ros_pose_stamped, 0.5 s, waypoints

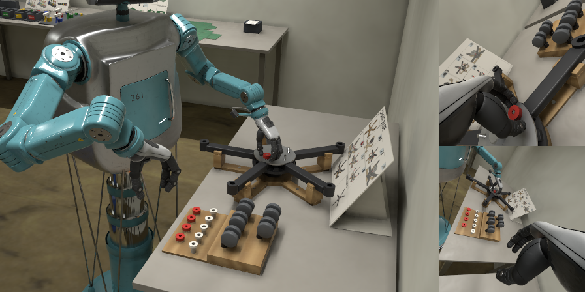R 472 -344 369, 0 0 -100, 26 97 0, 46, tips 15 16 125, 23 77 125, 6 77 126. L 342 363 110, -1 -1 -100, -99 16 1, 36, tips 15 -21 124, 23 -72 126, 7 -72 125. Base. Camera 1116 -998 941, -52 72 -46, 80 59 2
right_pose: {position: {x: 0.4725, y: -0.3444, z: 0.3694}, orientation: {x: -0.132, y: -0.991, z: 0.001, w: 0.001}}
right_gripper: {position: 0.0461}
right_thumb: {thumb_x: 0.0153, thumb_y: 0.0161, thumb_z: 0.1246}
right_index: {index_x: 0.0233, index_y: 0.0772, index_z: 0.1255}
right_middle: {middle_x: 0.0060, middle_y: 0.0773, middle_z: 0.1258}
left_pose: {position: {x: 0.3422, y: 0.3626, z: 0.1101}, orientation: {x: 0.649, y: -0.761, z: 0.000, w: 0.007}}
left_gripper: {position: 0.0357}
left_thumb: {thumb_x: 0.0151, thumb_y: -0.0215, thumb_z: 0.1240}
left_index: {index_x: 0.0232, index_y: -0.0724, index_z: 0.1256}
left_middle: {middle_x: 0.0066, middle_y: -0.0719, middle_z: 0.1252}
base: {forward: 0.0000, left: 0.0000, turn_left: 0.000}

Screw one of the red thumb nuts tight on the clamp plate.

right_pose: {position: {x: 0.4727, y: -0.3446, z: 0.3696}, orientation: {x: -0.132, y: -0.991, z: 0.001, w: 0.001}}
right_thumb: {thumb_x: 0.0154, thumb_y: 0.0162, thumb_z: 0.1246}
right_index: {index_x: 0.0232, index_y: 0.0773, index_z: 0.1254}
left_pose: {position: {x: 0.3428, y: 0.3647, z: 0.1110}, orientation: {x: 0.962, y: -0.274, z: 0.000, w: 0.001}}
left_gripper: {position: 0.0291}
left_thumb: {thumb_x: 0.0151, thumb_y: -0.0255, thumb_z: 0.1240}
left_index: {index_x: 0.0242, index_y: -0.0664, index_z: 0.1256}
left_middle: {middle_x: 0.0066, middle_y: -0.0669, middle_z: 0.1252}
base: {forward: 0.0001, left: 0.0001, turn_left: 0.000}
